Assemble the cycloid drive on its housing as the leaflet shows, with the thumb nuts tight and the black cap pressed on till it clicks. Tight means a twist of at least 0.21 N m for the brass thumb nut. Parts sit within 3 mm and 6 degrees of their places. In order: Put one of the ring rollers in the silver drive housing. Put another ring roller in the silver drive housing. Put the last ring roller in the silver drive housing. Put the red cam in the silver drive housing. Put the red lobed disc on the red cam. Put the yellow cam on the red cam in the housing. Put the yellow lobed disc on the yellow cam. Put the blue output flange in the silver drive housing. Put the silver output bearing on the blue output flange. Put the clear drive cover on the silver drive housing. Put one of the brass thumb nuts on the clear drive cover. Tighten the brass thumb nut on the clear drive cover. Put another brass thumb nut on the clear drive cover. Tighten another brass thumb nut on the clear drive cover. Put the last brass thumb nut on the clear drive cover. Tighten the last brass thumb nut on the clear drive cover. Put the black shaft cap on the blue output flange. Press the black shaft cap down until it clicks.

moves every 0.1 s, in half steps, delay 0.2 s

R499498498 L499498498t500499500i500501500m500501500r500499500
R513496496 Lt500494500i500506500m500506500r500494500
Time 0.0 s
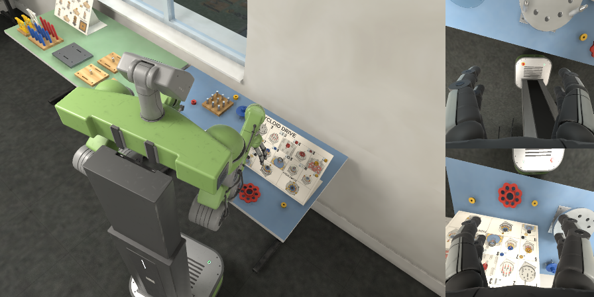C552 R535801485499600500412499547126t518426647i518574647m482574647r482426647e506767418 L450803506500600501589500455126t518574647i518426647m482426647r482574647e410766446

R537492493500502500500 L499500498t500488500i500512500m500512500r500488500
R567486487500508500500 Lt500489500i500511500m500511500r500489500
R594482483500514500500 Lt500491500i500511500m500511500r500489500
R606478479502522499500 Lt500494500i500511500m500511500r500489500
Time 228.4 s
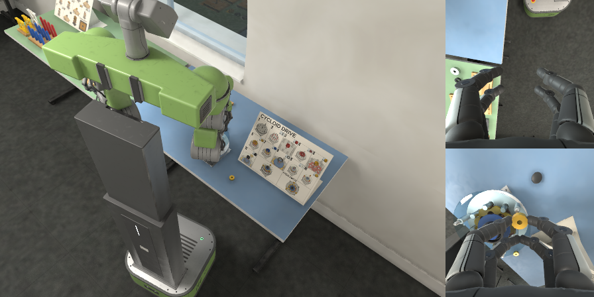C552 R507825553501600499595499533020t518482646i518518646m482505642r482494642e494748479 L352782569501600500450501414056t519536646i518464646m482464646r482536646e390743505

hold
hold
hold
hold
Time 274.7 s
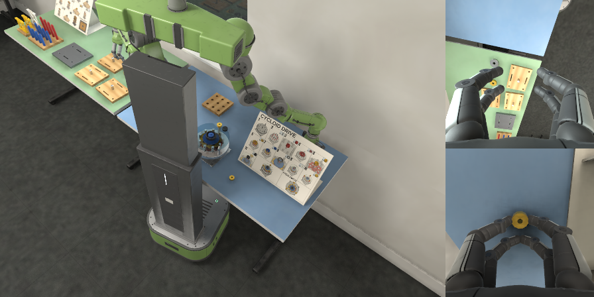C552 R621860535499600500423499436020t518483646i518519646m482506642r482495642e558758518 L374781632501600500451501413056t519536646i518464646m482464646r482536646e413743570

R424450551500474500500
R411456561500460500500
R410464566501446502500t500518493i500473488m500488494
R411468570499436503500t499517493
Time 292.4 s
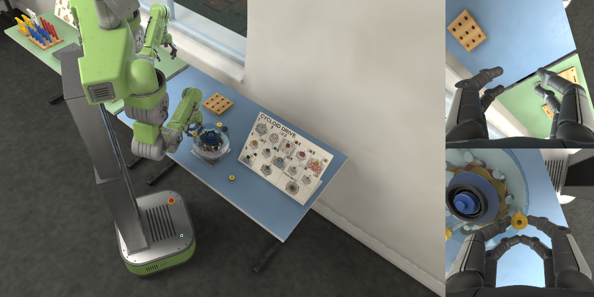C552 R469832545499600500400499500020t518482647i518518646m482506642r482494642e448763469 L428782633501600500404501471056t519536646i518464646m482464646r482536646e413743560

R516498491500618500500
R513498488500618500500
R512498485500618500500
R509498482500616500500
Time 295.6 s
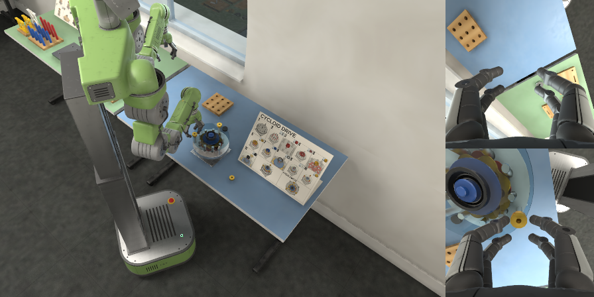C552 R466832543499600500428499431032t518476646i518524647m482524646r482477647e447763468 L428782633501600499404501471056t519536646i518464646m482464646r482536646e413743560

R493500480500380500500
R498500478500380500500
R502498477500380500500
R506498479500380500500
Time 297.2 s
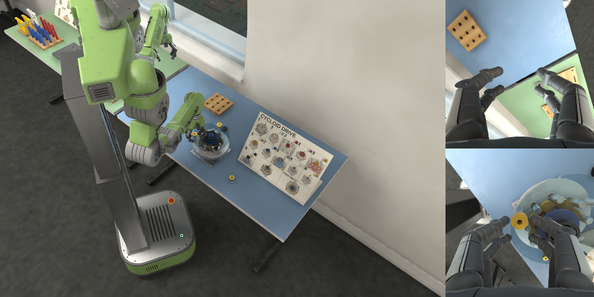C552 R474832534501600500593499537032t518476646i518524647m482524646r482477647e447756464 L428782633501600499404501471056t519536646i518464646m482464646r482536646e413743560

R499498497500502500500t500505500i500494499m500496500r500505500
R498498499500504500500m500496500
R498498499501508498500t500505500i500495500m500496500r500505500
R497498497501516498500t500499500i500501500m500496500r500505500
R495498496502530501500t500499500m500496500
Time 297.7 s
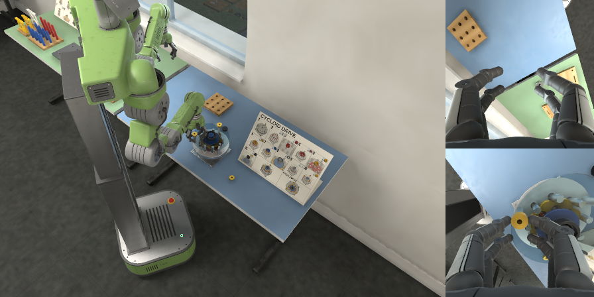C552 R474832534501600500594499535025t518480647i518521646m482520646r482481647e447756464 L428782633501600499404501471056t519536646i518464646m482464646r482536646e413743560

R491498496502550501500t500502500i500498500m500499500r500501500
R486498497500578500500t500512496i500483495m500487495r500513495
R484500498500602500500t500522491i500471487m500475488r500526487
R484500502500614500500t500525488i500466482m500470484r500530483e497504501
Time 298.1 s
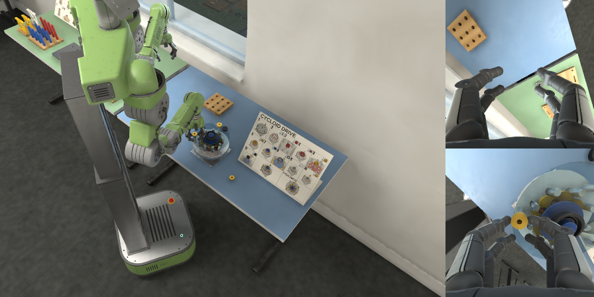C552 R472832533501600500600499507024t518480647i518520647m482516646r482485646e446757463 L428782633501600499404501471056t519536646i518464646m482464646r482536646e413743560

R483498506500618500500t500523490i500469485m500482490r500518489
R486498509500618500500t500522491i500471487m500484492r500516491
R489498513500618500500t500520492i500473488m500486493r500515493
R492498516500618500500t500519492i500474488m500487493r500513493
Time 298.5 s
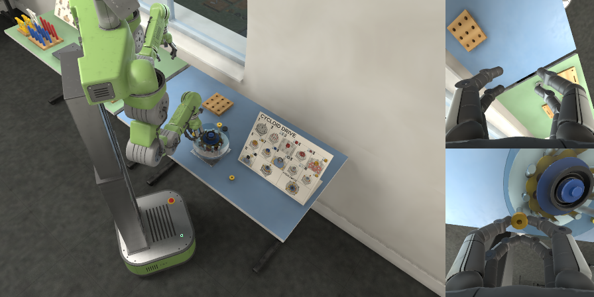C552 R468832534501600499572499431020t518482646i518518646m482506642r482496642e446759463 L428782633501600499404501471056t519536646i518464646m482464646r482536646e413743560

R495498518500618500500t500518493i500475490m500488495r500512494
R498498516501618498500t500516494i500477491m500490496r500510495
R502498516501618498500t500515494i500478491m500491496r500509495
R505496515500618500500t501514494i500479491m500492496r500508496
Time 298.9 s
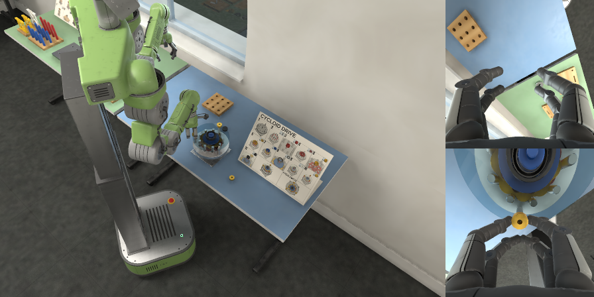C552 R465832538499600498495498400020t518483646i518519647m482506643r482495642e446761466 L428782633501600500404501471056t519536646i518464646m482464646r482536646e413743560

R508496514502618501500t501513495i500480492m500493497r500507497
R511496511502618501500i500481492m500494497r500506497
R515496506500618500500i500482493
R516498502500618500500t499512495r500506497
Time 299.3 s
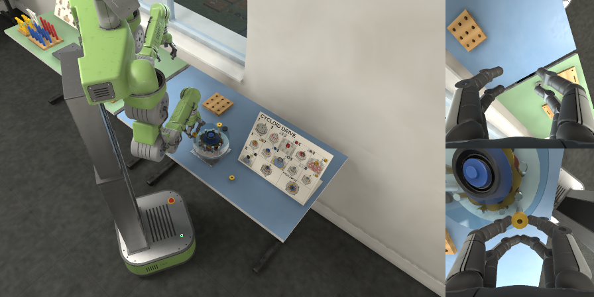C552 R466832543499600500421499439021t519482647i518519647m482507643r482495643e447763469 L428782633501600499404501471056t519536646i518464646m482464646r482536646e413743560

R515498499501618498500m500495498r500505498
R517498496500618500500
R516498491500618500500
R515496489500618500500
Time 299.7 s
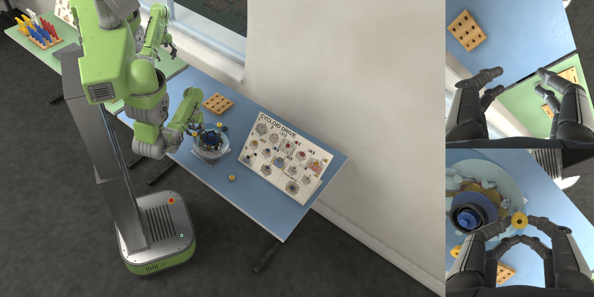C552 R471832545499600501402499521021t518481647i518518647m482507643r482495643e448765470 L428782633501600499404501471056t519536646i518464646m482464646r482536646e413743560

R512496485500618500500
R509498482500618500500t501514495m500494497r500506497
R506496479500618500500
R502496477500618500500
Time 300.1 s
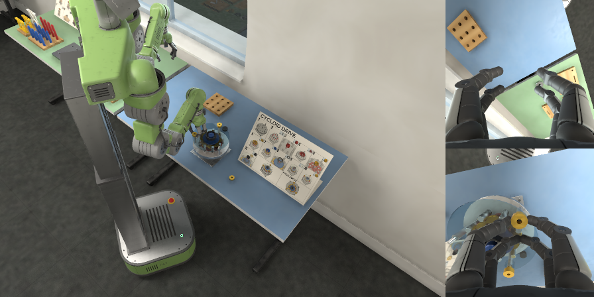C552 R476832542500600501462499593021t518482647i518518647m482507643r482495643e448767468 L428782633501600499404501471056t519536646i518464646m482464646r482536646e413743560

R497496480500618500500e496500488
R493496480500618500500t500512495m500495498
R489496483500610500500i500483493
R492498488500570500500t500512496r500505498
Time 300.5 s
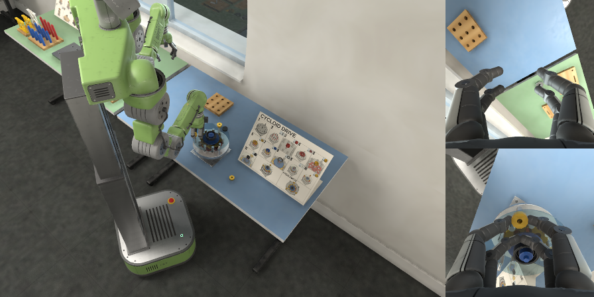C552 R477832538501600501536499593021t519482647i518519647m482507643r482495643e447768464 L428782633501600499404501471056t519536646i518464646m482464646r482536646e413743560

R496498494499526502500m500496498
R499496497t500511496i500483494r500504498
hold
R499496497500498500500t500508497i500488496m500497499r500503499
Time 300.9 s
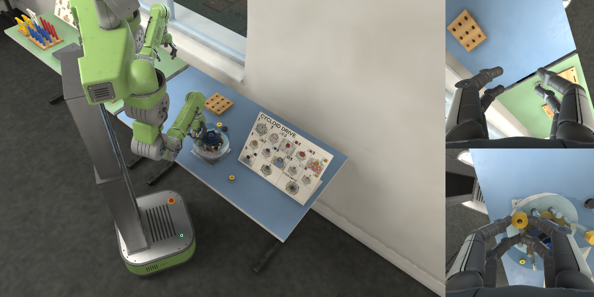C552 R476832536501600500571499570021t519482647i518519647m482507643r482495643e447768464 L428782633501600499404501471056t519536646i518464646m482464646r482536646e413743560

R500496500500486500500t500503499i500496499m500499500r500501500
R501496503502468501500t500499500i500501500m500501500r500499500
R502496507502432501500t500499500i500501500m500501500r500499500
R504498512500400500500t500499500i500502500m500502500r500498500
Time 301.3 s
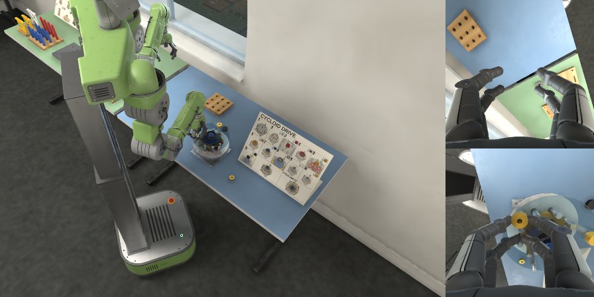C552 R476832536501600500566499575022t519481647i518519647m482508643r482494643e447768464 L428782633501600499404501471056t519536646i518464646m482464646r482536646e413743560

R502500516500384500500t500498500i500502500m500503500r500498500
R500500517500380500500t500495500i500505500m500508501r500492501
R496500516500378500500t500495499i500504499m500511502r500487502
R492500514500378500500t500498499i500501499m500511502r500487502
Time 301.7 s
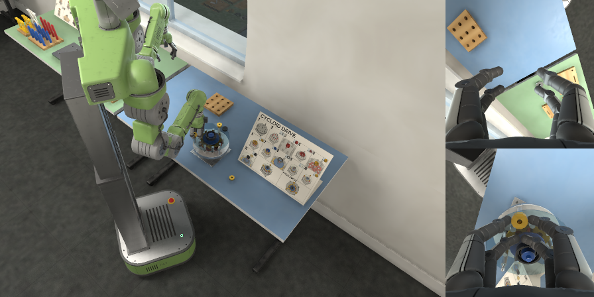C552 R476832540500600501499499600028t519478647i518522647m482510643r482492644e448766467 L428782633501600500404501471056t519536646i518464646m482464646r482536646e413743560

R489498513502380501500m500508502r500491502
R486498509502380501500t500501500r500495501
R483498506500380500500
R482500502500380500500
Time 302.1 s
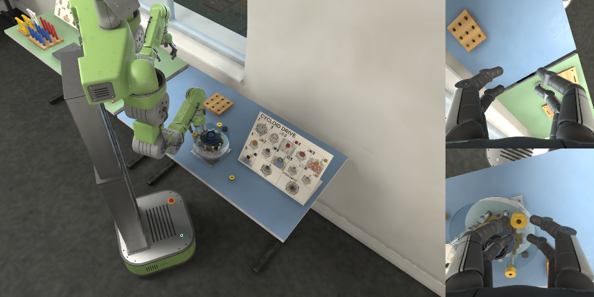C552 R473832545499600501416499553033t519475647i518524647m482522646r482478646e448765470 L428782633501600499404501471056t519536646i518464646m482464646r482536646e413743560

R481500499500380500500m500501500
R482500495500380500500r500499500
R483498493502378501500e494486493
R484498487502378501500
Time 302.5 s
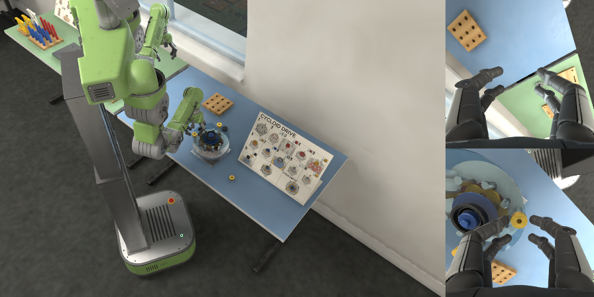C552 R468832544499600499405499469033t519476647i518524646m482523646r482477646e447763470 L428782633501600499404501471056t519536646i518464646m482464646r482536646e413743560

R485498483500378500500
R488498480500380500500
R493500480500380500500
R496502477500380500500
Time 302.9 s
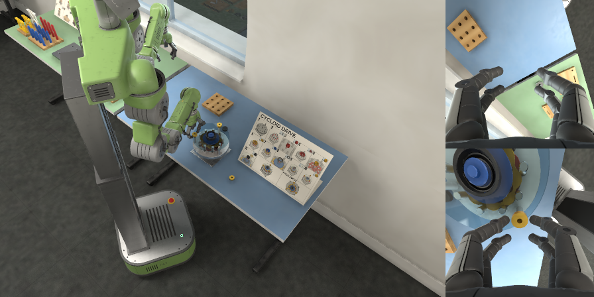C552 R465832541499600499455499411033t519476647i518524646m482524646r482476646e446761467 L428782633501600499404501471056t519536646i518464646m482464646r482536646e413743560

R502500479500380500500
R505498481500380500500
R509498482500380500500
R513500484500378500500
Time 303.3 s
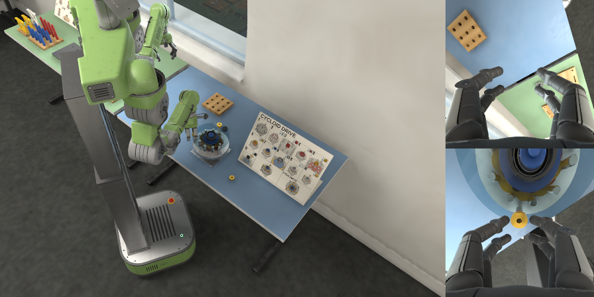C552 R466832535500600498540499409033t519476647i518524646m482524646r482476646e446760464 L428782633501600499404501471056t519536646i518464646m482464646r482536646e413743560

R517498489502378501500
R518498492500380500500
R519498496500380500500
R517498500500388500500
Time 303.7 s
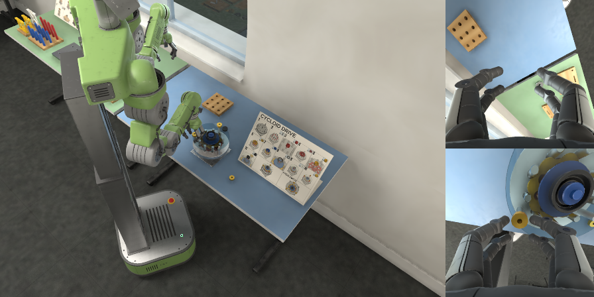C552 R471832533501600500599499484033t519476647i518524646m482524646r482476646e446758463 L428782633501600499404501471056t519536646i518464646m482464646r482536646e413743560

R508498501500428500500
hold
R499500497
R499500497500500500500
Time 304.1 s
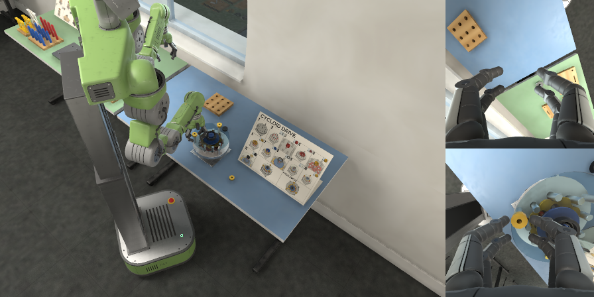C552 R474832534501600500593499537033t519476647i518524646m482524646r482476646e447756464 L428782633501600499404501471056t519536646i518464646m482464646r482536646e413743560

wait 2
R501498498500502500500t500503500i500497500m500498500r500502500
R499498497500506500500t500505500i500492500m500492500r500508500
R497498497501510498500t500505500i500495500m500496500r500509500
R495500496501514498500t500505500i500495500m500496500r500504500
